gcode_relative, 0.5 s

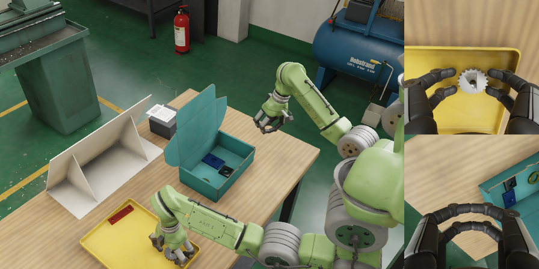R 500 -220 132, 17 14 -97, 39 90 20, 0, tips 19 -6 129, 18 4 130, -18 5 130, -18 -5 131. L 487 324 5, 0 0 -100, -100 0 0, 52, tips 19 34 134, 18 -34 133, -18 -34 133, -18 34 134. Base. Camera 67 713 1018, 46 -58 -67, -78 -62 0

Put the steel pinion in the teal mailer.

T1 G91 G1 X0.0 Y0.0 Z0.0 A0.0 B0.0 C0.0 S0.4
T2 G91 G1 X0.5 Y-0.1 Z-3.4 A0.0 B0.0 C0.0 S39.3
T2 M100 (thumb) 0.0 -5.2 -3.4
T2 M100 (index) 0.0 8.6 -3.3
T2 M100 (middle) 0.0 8.1 -3.4
T2 M100 (ring) 0.0 -7.9 -3.0
